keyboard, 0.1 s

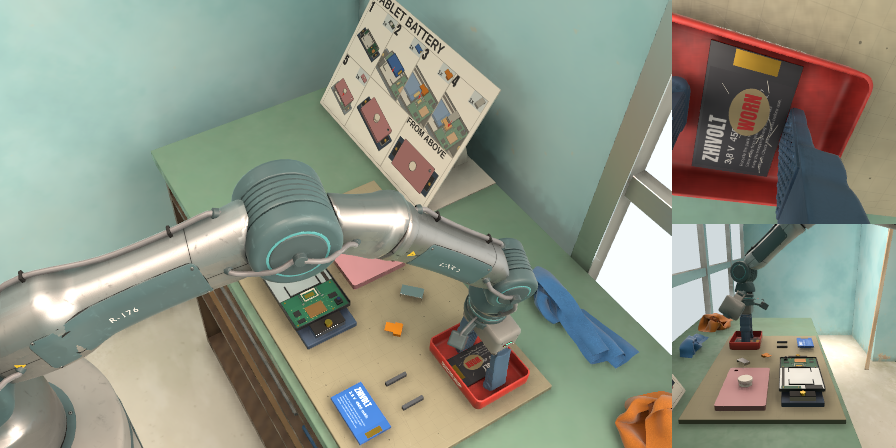R 217 1053 646, -7 99 12, -49 -13 86, 64. Base. Camera 1885, 0 75 66, 100 1 0

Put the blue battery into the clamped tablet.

> a5 r10 s3 q2
